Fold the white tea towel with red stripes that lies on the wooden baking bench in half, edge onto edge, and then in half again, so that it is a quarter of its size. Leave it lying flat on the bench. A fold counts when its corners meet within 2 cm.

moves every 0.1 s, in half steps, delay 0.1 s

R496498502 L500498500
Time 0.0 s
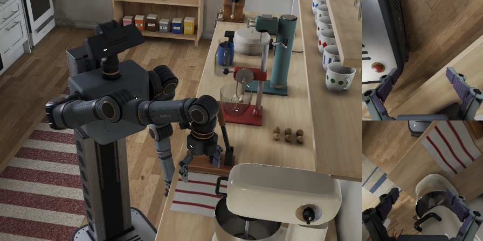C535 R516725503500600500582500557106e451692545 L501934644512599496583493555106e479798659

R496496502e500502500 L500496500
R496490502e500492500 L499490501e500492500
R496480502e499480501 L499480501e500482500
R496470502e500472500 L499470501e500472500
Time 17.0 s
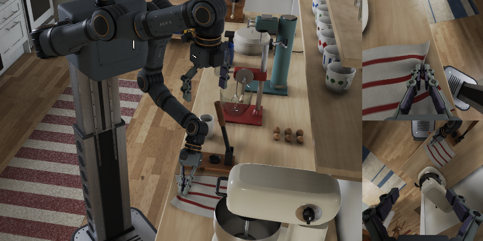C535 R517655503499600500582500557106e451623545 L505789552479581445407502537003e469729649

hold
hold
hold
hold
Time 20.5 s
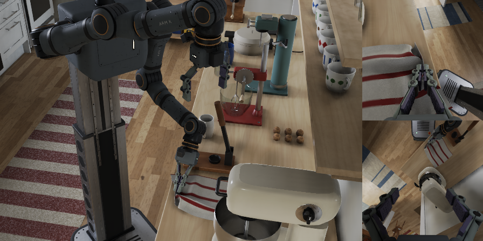C535 R516655503499600500582500557106e451623545 L500788554474577441408498539002e468728652

hold
L499498501500500500520
hold
L497496500500500500532
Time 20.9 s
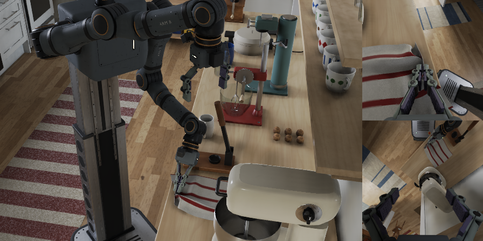C535 R516655503499600500582500557106e451622545 L500788554474577442408498539002e468728652

L497492500
L499488501500500500533
L497478506
L496470513504498498500
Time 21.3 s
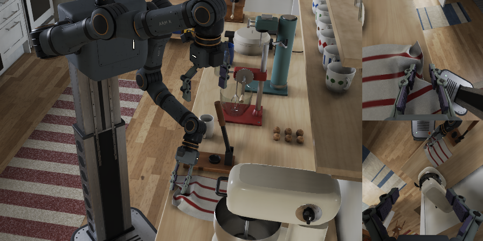C535 R516655503499600500582500557106e451622545 L500787554474577442408498539038e468728652

L498464528508494497500
L500464541514490494500
L501470552515488492500
L501478552517486491500
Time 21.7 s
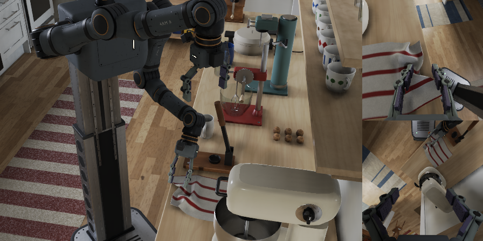C535 R516655503499600500582500557106e451622545 L500781558477580444407498536045e464727655

L501486547515488492500
L502492537514490494500
L502496521
hold
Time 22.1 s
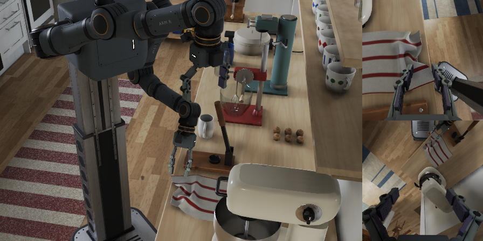C535 R516655503499600500582500557106e451623545 L500778567485586451404500528045e458724658

L500498503
L499498501
hold
hold
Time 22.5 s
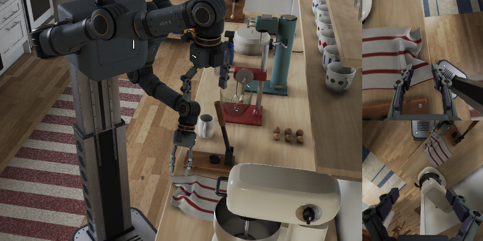C535 R516655503499600500582500557106e451623545 L501778568486587452404499527045e458724659

R497504503501498499500
R504516501503496497500
R514534499505490494500
R524554498507484490500
R534574499509478487500
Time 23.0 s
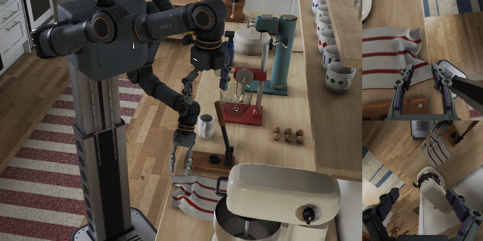C535 R518658503501600502580498559106e452625544 L501778568486587452404499527045e458724658

R541592500512474484500e515572475
R547610505515472481500e519602471
R551628506516470477500e513610474
R551642512517468472500e506612481
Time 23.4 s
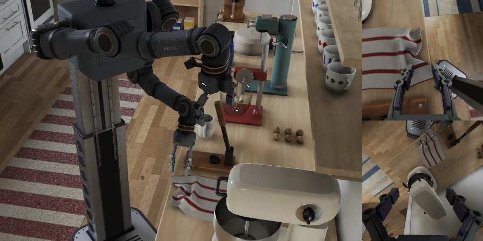C535 R526674502509599510569486571106e454636541 L501778568486587452404499527045e458724658

R549650521516468468500
R544658529517472467500
R533662535517480467500
R512662538522494474500
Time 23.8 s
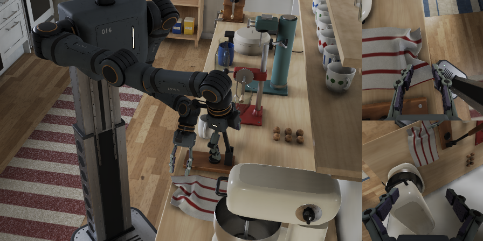C535 R535701505523594524550467580106e456657538 L501778568486587452404499527045e458723659

R479660535528514487500
R442660534540538507500
R408662529546558526500
R388648530550568540500
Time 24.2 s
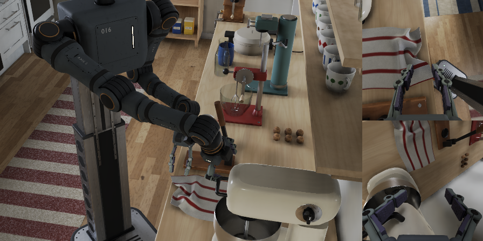C535 R533730512532587538551450570104e451682541 L501778568486587452404499527045e458723659

R377630536547566546500
R377616545543562548500
R382600549537554548500
R392586550532548545500
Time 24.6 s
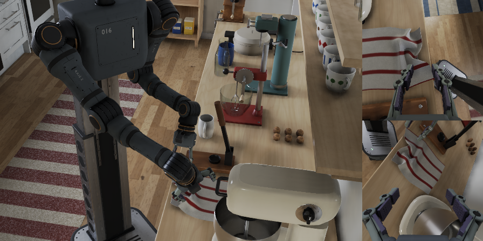C535 R513756517528582550585455526106e439704547 L501778567486587452404499527045e458723659

R404570545526540540500
R418554539521532533500
R438538532517524526500
R456526525512516519500
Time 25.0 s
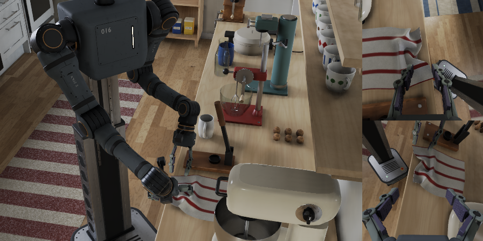C535 R495770525523579557597477494106e429715554 L501778568486587452404499527045e458723659

R475514515506508511500
hold
hold
R499498501
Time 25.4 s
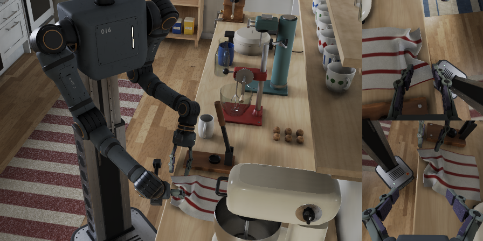C535 R489774528520578559598486486106e425718556 L501778568486587452404499527045e458723658

hold
R499496501500500500500
R500500503501500499471 L494502503499498501503
R502506504501500493500 L485510508496496507503
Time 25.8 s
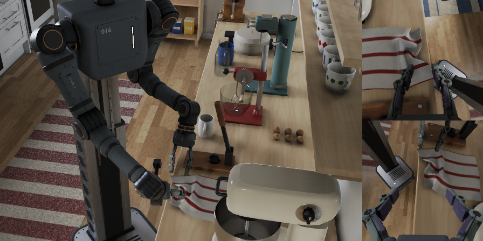C535 R489774528520578559598486486106e425718556 L501778568486587452404499527045e458723658

R506514505498500487460 L476516511495492512503
R509518505498500482460 L472520513492492514503
R510518507498500482460 L475516512493494513495
R506518505499500483460 L485510508496496507500
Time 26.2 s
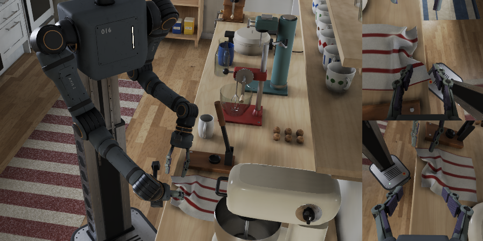C535 R490777529526576559597478486085e424719557 L497781569482584448403493523049e457722661

R506514505501500487460
R503508503500500492460 L497500500500500500506
R500502500500500497471
R499498501 L499498501
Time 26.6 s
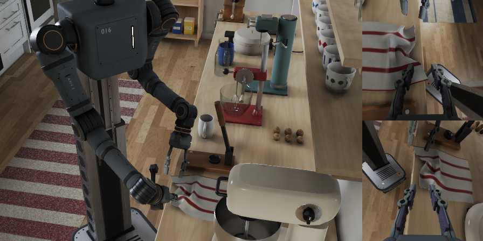C535 R491779530531574559595471486026e423719557 L496782569481583447403492522043e457722663

hold
hold
hold
hold
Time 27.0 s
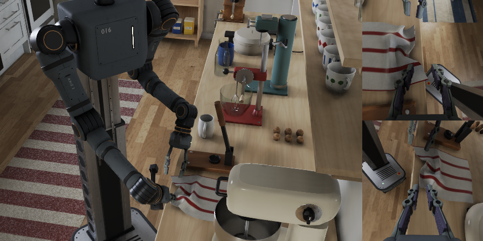C535 R491779530531574559595471486019e423720557 L496782570481583447403492523044e457722663

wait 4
R497496503
hold
hold
hold
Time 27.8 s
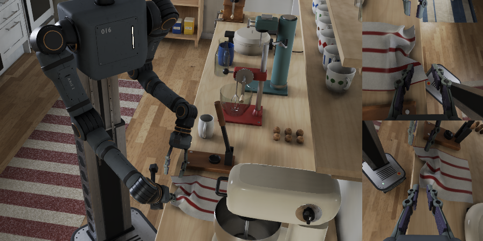C535 R491779530531574559595471486019e423720557 L496782570481583447403492523044e457722663

R500510508 L499512501
R503522514 L499524501
R508530518 L499530501
R509530517 L499526501
R509526517 L499518501
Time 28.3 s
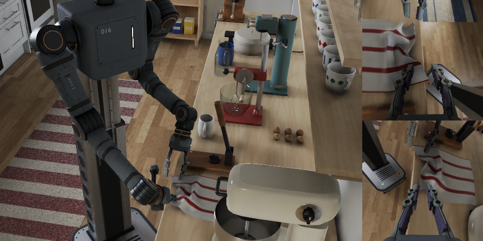C535 R492782532531574560595471486019e423720558 L495786569481583448403492523044e458722663

R506520514499500499493e506506505 L500510503500500500495
R505512510 L501502501
R500504506500500500481 L503502503500500500490
R500500503 L503502500
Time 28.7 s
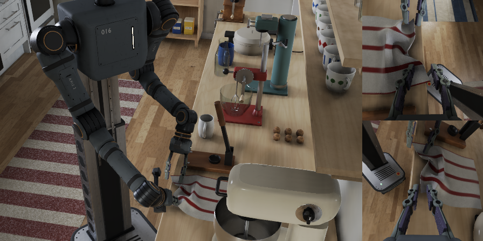C535 R494787534531574559595471486017e424720558 L496788569481583447403492523039e459723663

L504502501499500499494
L504502501500500497500
L504502501500500497495
L503502500
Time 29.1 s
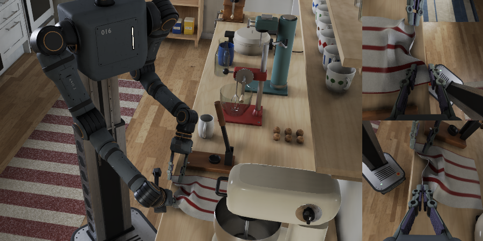C535 R494787534531574560595471486001e424720558 L497788569482583447403493523028e460724664

L504502501500500497495
L506502500
L506502500
hold
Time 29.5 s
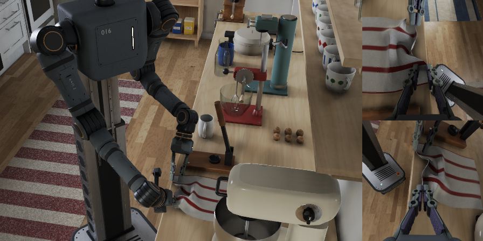C535 R494787534531574559595471486001e424720558 L498788569483583446403495523019e460724664

hold
hold
L493500505497500500515
L486500506496502502527
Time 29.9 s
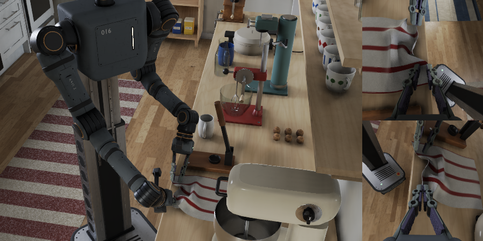C535 R494787534531574560595471486001e424720558 L498788569483583446403495523018e461724663

L482500508493504502500
R497498503 L482502508492506500500
L486504506491506495500
L493504505491506489504
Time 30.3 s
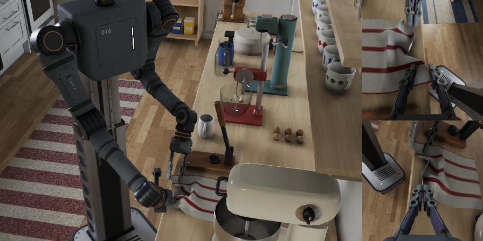C535 R494787534531574559595471486001e424720558 L496788570482580443403495525037e459723666

hold
L501502501497502494490
L504500498
L506502500500500500495
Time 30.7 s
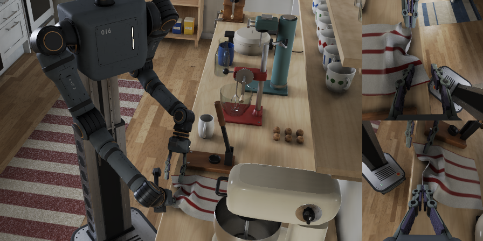C535 R494787534531574560595471486001e424720558 L496789570485579440404502527036e458722667

L506500500
L504500501500500500495
L506500500
L506502500500500500493
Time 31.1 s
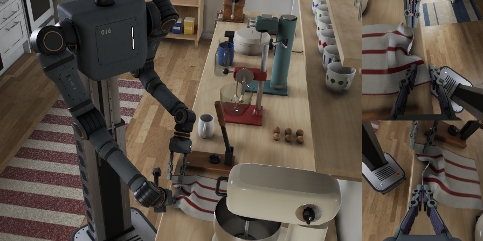C535 R494787534531574559595471486001e424720558 L497789570485579440404502527026e459722667

L506502500
L503502500
hold
L500500500
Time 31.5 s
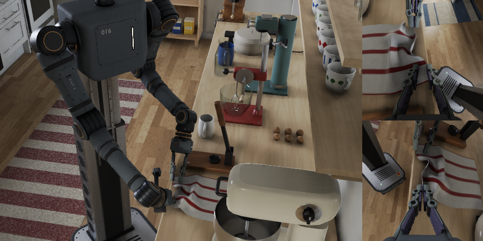C535 R494787534531574559595471486001e424720558 L498789570485579440404502527020e460723667

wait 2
L501500501500500500495
L503500500500500500490
L506500500
L507500498501500499490
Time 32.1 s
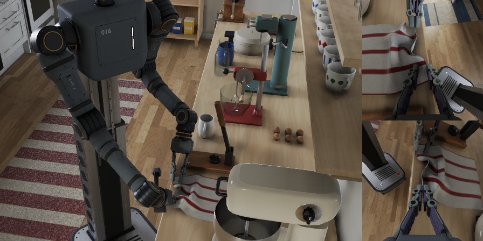C535 R494787534531574559595471486001e424720558 L498789569485579440404502527019e461723667

L506500500501500499493
L504500498
L504500498
L503498500500500500495
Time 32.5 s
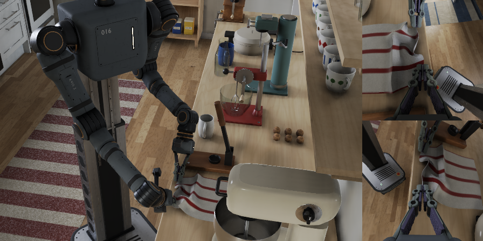C535 R494787534531574559595471486001e424720558 L500789569485579440404503527002e462723667

L501494501
L500490500500500503500
hold
hold
